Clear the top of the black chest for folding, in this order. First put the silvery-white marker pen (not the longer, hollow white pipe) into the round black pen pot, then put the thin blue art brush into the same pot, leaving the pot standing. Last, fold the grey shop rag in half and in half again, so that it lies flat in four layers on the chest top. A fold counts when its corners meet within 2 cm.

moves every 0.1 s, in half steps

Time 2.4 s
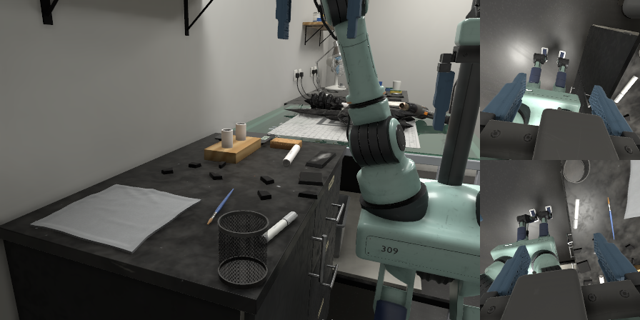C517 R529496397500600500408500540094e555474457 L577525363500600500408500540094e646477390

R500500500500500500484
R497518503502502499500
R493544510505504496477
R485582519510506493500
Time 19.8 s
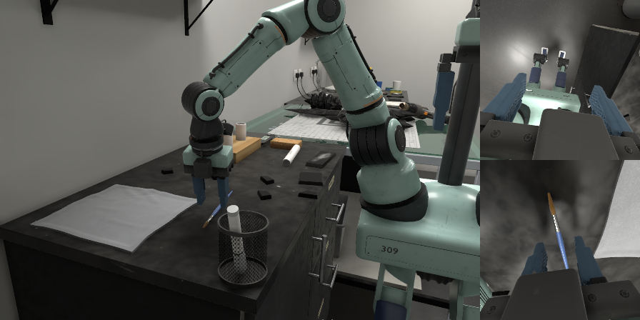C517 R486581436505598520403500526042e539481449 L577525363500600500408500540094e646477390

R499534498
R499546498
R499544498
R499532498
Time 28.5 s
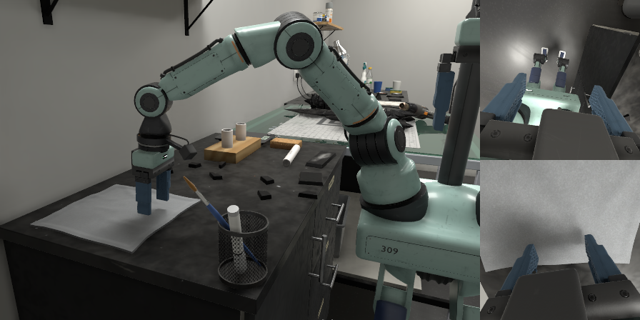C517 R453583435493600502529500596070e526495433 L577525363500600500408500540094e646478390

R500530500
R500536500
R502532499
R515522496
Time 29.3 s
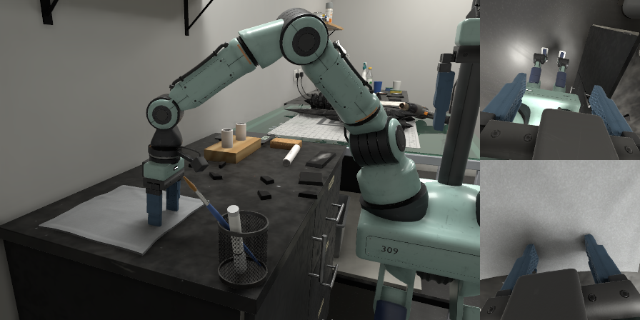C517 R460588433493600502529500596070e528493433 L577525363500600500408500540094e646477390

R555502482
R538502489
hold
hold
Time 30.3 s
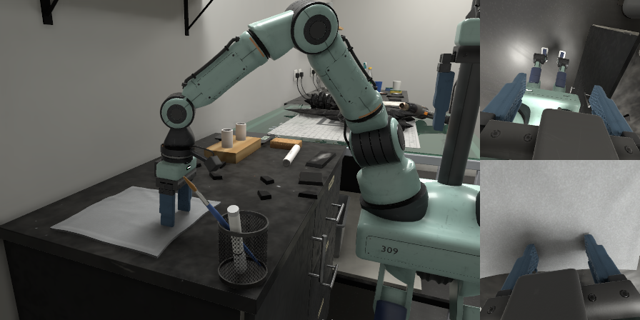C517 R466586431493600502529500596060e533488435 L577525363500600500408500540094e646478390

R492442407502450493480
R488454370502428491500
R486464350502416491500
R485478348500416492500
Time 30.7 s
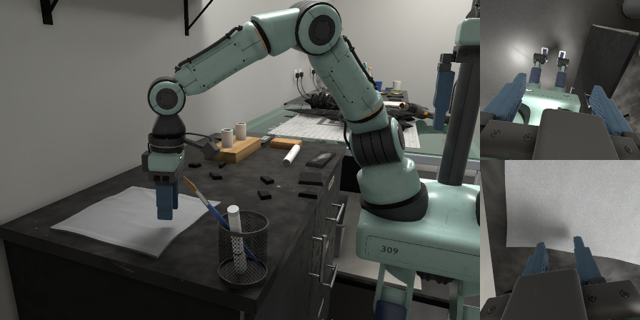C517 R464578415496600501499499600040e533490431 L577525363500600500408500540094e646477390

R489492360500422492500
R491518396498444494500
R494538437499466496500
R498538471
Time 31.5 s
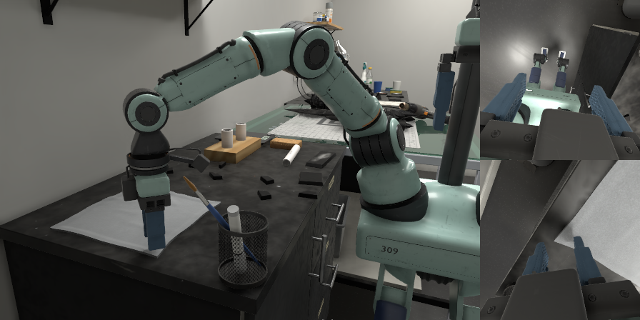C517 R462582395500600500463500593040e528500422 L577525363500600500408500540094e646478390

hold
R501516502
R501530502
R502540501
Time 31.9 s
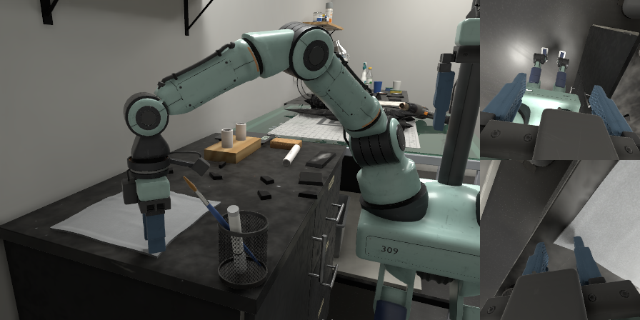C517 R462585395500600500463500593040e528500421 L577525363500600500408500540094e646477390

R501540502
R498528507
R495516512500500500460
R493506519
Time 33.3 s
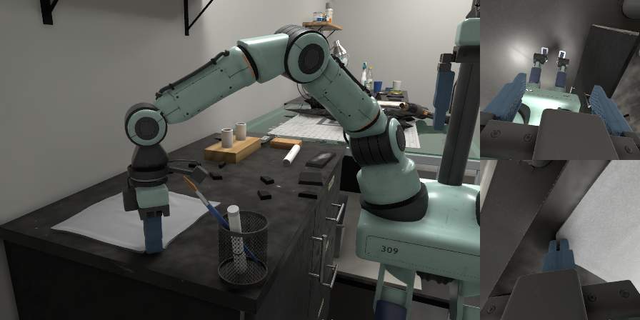C517 R461588399500600500464500593003e526501422 L577525363500600500408500540094e646478390

R450464556497522505500
R442458575496532507500
R450458593494540508500
R461464605495548510500e501474539
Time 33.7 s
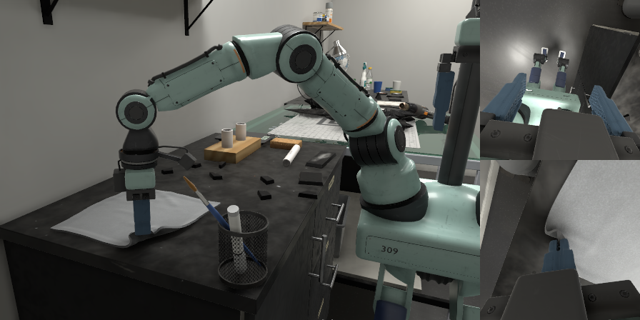C517 R453583409497600498477501597003e524501426 L577525363500600500408500540094e646478390

R479472614493554510500e513462544
R494478618491558511500
R513486617489562512500
R527490615487566512500
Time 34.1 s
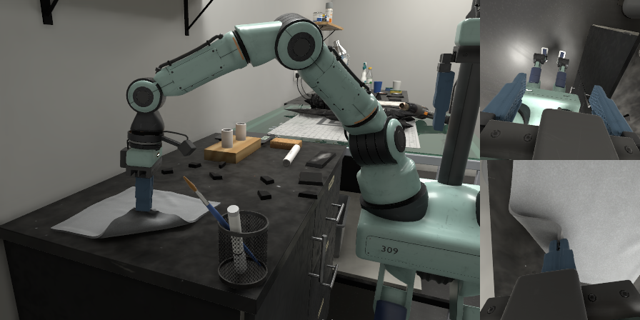C517 R451579426490599496505505600003e526495434 L577525363500600500408500540094e646477390

R544496610485570513500
R556502602482574511500
R572508592481578512500
R581514579476580511500
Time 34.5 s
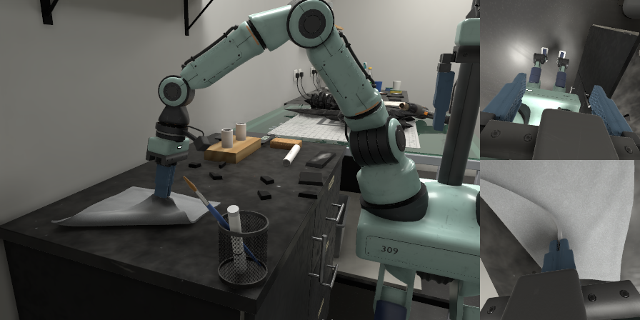C517 R458579442481598492541515590003e535485444 L577525363500600500408500540094e646477390

R588522560474580510500
R587526542472580510500
R581530522471574508500
R573528508473568508500
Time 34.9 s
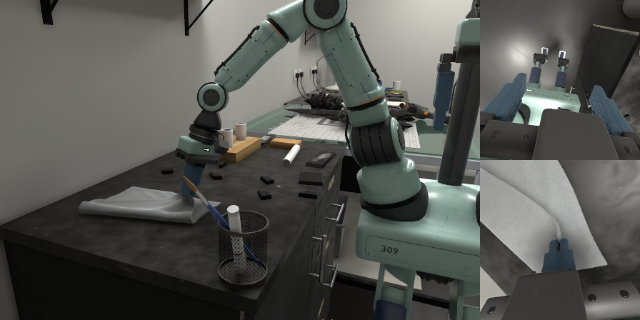C517 R471582450472595489572529563002e545478461 L577525363500600500408500540094e646477390

R562524499474558505500
R551520496478548504500
R537512498486532502500
R525506501492518500517
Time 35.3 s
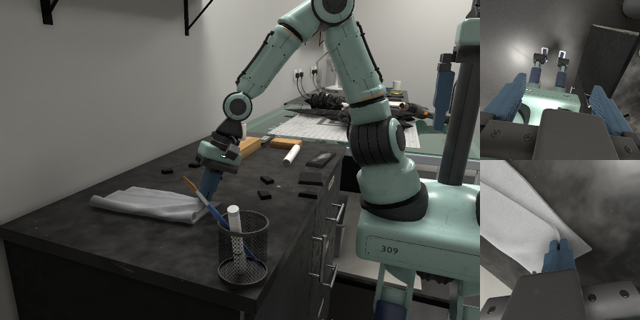C517 R479586450466593486585537538002e550476467 L577525363500600500408500540094e646477390

R518500503
R513496502
R509490504
R505484503
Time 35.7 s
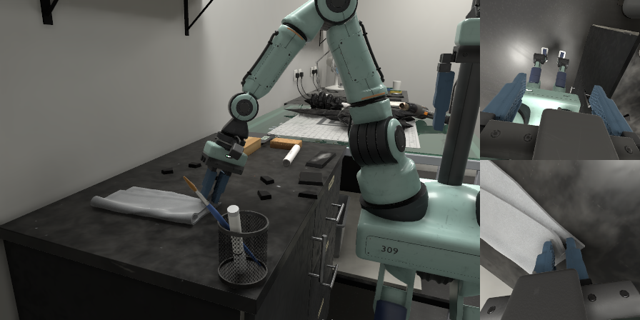C517 R482585450465593486586537534019e552476469 L577525363500600500408500540094e646477390

R502472501
R500464500
R500470500
R500480500
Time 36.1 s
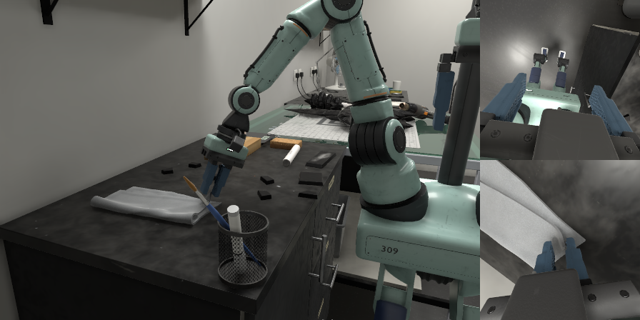C517 R482581451465593486586537534019e556475470 L577525363500600500408500540094e646477390

hold
hold
hold
hold
R492482502502496501503
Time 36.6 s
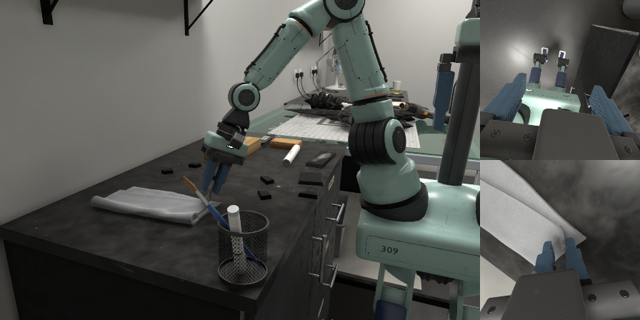C517 R482580451465593486586537534019e556475471 L577525363500600500408500540094e646477390

R481466506504488501511
R454462513511466503500
R429472520518444505505
R414486525524432505500
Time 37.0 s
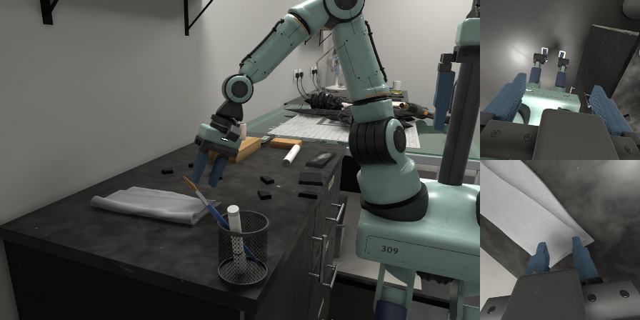C517 R477575452466593486581537546035e555475472 L577525363500600500408500540094e646477390

R410496526524428505500
R415498524524432504500
R425494522520438505500e434522378
R429490520519444507500e436530356
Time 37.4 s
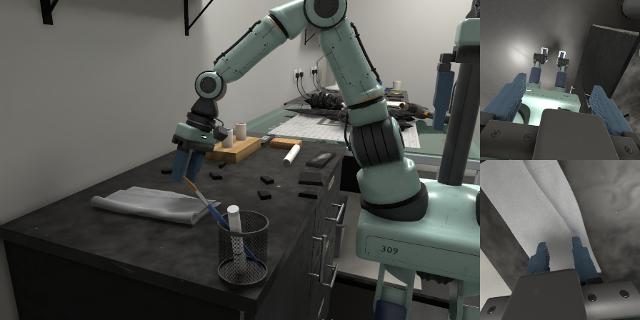C517 R465575456471594485558530576035e544478463 L577525363500600500408500540094e646477390

R430490518517448510500e437540368
R421494521519440509500e427556398
R409498522521430508500e415568437
R396500530523418508500
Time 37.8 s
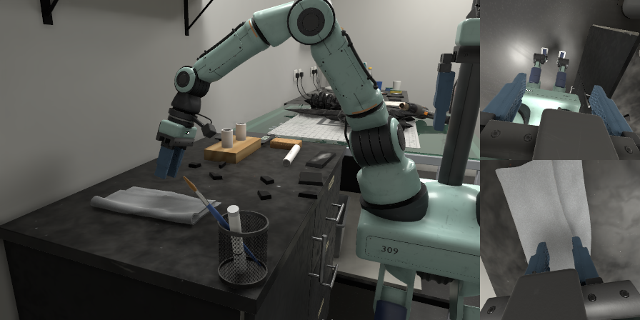C517 R453574459471595486532523592035e534485445 L577525363500600500408500540094e646477390

R390500531525412507500
R387500533525410507500
R385500535523410508500
R391506533521414508500
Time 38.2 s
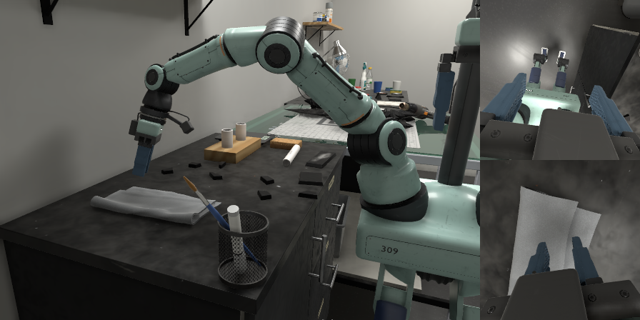C517 R436573464474596486486511598035e519500444 L577525363500600500408500540094e646477390

R401514533521420507500
R426530523516436506500
R451546516512456505500
R473544508
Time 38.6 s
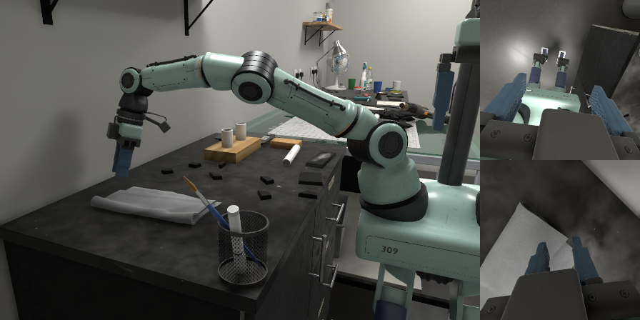C517 R423577468477596486451501587035e508515452 L577525363500600500408500540094e646477390

R488530503
hold
hold
hold
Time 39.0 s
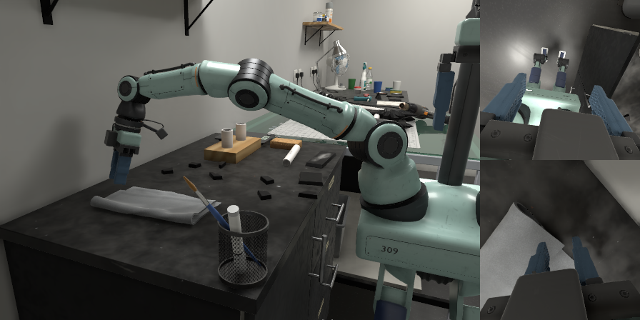C517 R422580468477596486448500585035e506518453 L577525363500600500408500540094e646477390

hold
R501516498
R503530495
R502540493
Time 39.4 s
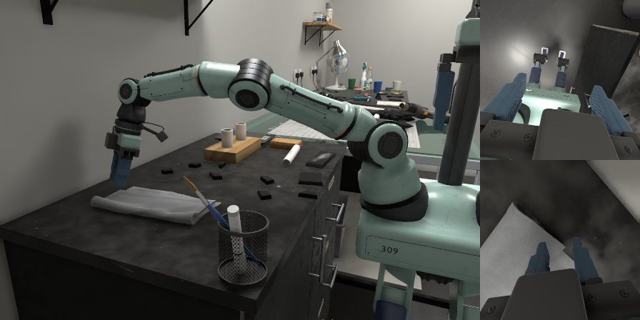C517 R422583468476596486448500585035e506518452 L577525363500600500408500540094e646477390

R503538495
R504526493
R507514490500500500464
R510506483
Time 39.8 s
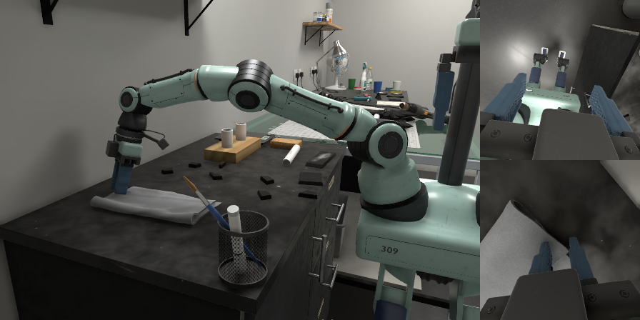C517 R423587467476596486448500585012e506519451 L577525363500600500408500540094e646477390

R512502482
hold
hold
hold
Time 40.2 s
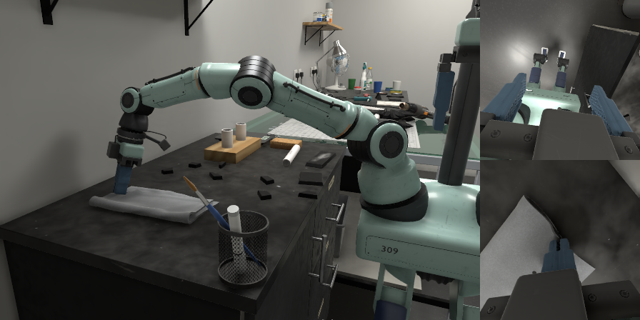C517 R424587465476596486448500585003e507517449 L577525363500600500408500540094e646477390

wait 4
R504484507
R507468517
R514462533
R518468549e506482515
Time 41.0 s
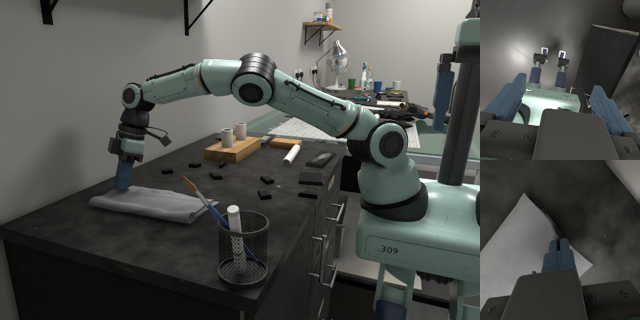C517 R425584467476596486448500585003e508515450 L577525363500600500408500540094e646477390

R522486556
R522502554
R518516547
R513524538
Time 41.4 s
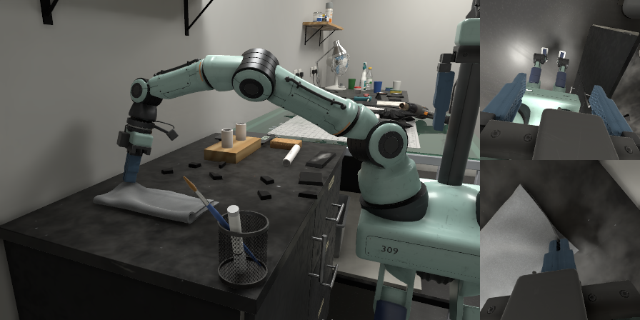C517 R428583474476596486448500585003e509513452 L577525363500600500408500540094e646477390

R508520527
R501512518500498500517
R496502514
R495496512
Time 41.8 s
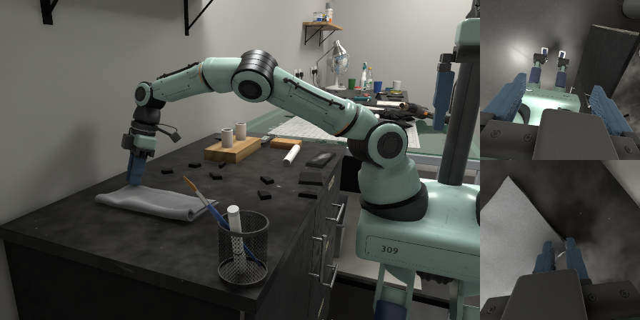C517 R429585478477596486447500585020e508514454 L577525363500600500408500540094e646477390

R496490507500500500500
R497484505
R499472502
R498464501
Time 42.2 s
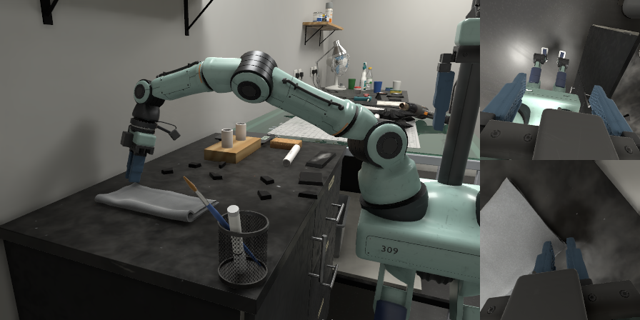C517 R428583479477596486447500585020e508514455 L577525363500600500408500540094e646477390

R500470500
R500482500
R500492500
hold
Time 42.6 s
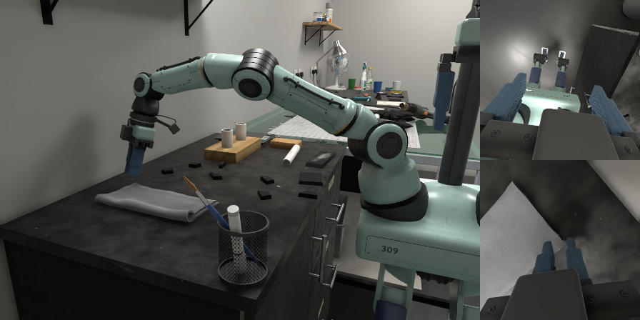C517 R428579479476596486447500585020e509513455 L577525363500600500408500540094e646477390

hold
hold
R507482496500498500500
R518466491502490499513
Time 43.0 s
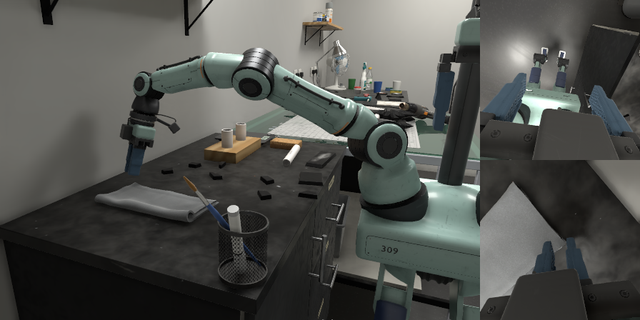C517 R429578479477596486447500585020e509513455 L577525363500600500408500540094e646477390

R545464477509470502500
R577474463517448501510
R602488450521430502500
R617496443523422502500
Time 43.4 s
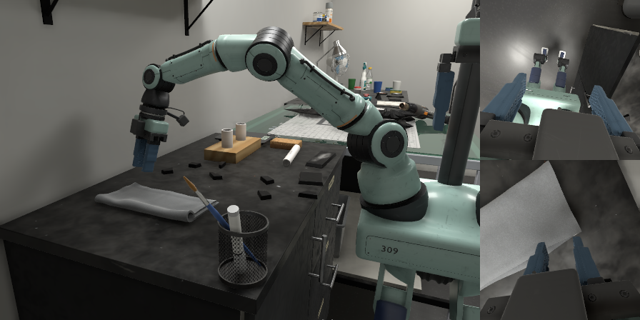C517 R439574474479597488428493569038e516502451 L577525363500600500408500540094e646477390

R625500441523416500500
R627502441523416500500
R628502440522414498500
R628502438522414498500
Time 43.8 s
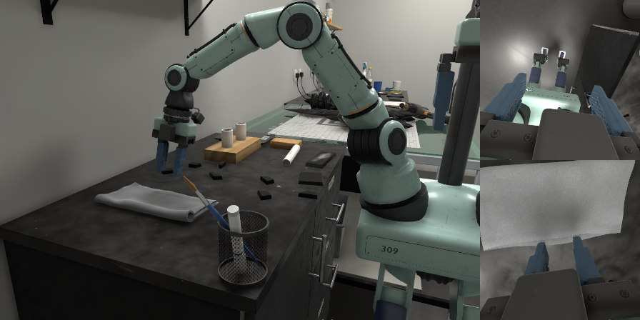C517 R458574465483598491406487530038e531486451 L577525363500600500408500540094e646477390

R628502438522414496500
R626502439520416496500
R615512444517422495500
R598522451513430496500
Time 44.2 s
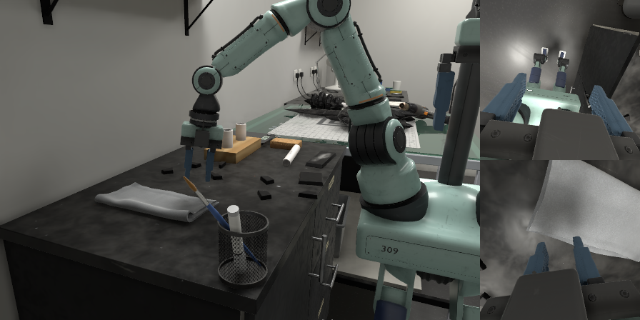C517 R477575456488599495402487487038e546477461 L577525363500600500408500540094e646477390

R569538466510450497500
R542546480506468498500
R520538490
R510524497
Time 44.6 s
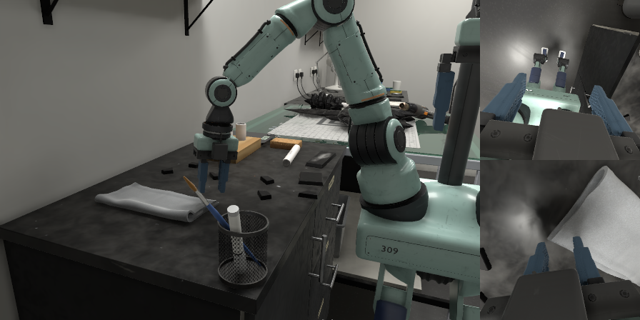C517 R484581452490599496406489469038e548477464 L577525363500600500408500540094e646477390

hold
hold
hold
hold
R502516499
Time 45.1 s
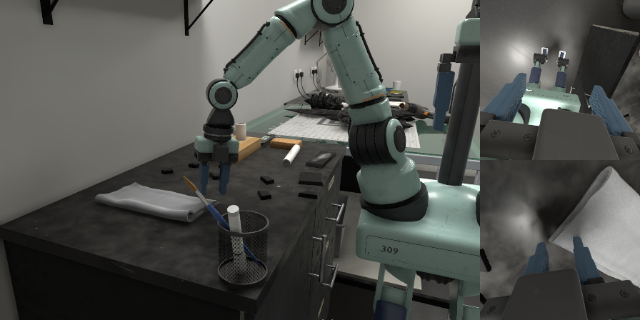C517 R484582452490599496406489468038e548477463 L577525363500600500408500540094e646477390

R504530499
R504540499
R502538499
R495526497
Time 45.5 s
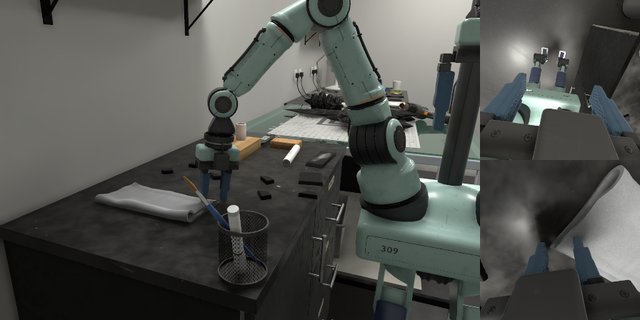C517 R484587452490599496406489468038e545478460 L577525363500600500408500540094e646477390

R487514498500500500462
R482506495
R479502493
hold
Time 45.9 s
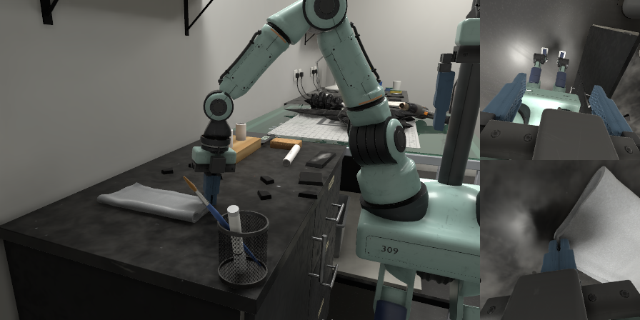C517 R482588451490599496406489468004e543479458 L577525363500600500408500540094e646477390

R491504496
hold
hold
hold
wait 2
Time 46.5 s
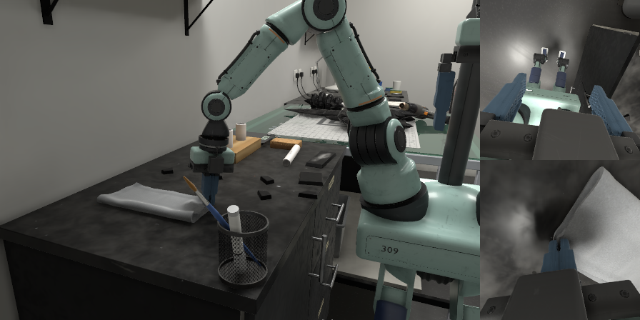C517 R481588451490599496406489468004e542479457 L577525363500600500408500540094e646477390

R481486485500506500500
R463468471500514500500
R436452458498526501500
R413446458496538501500
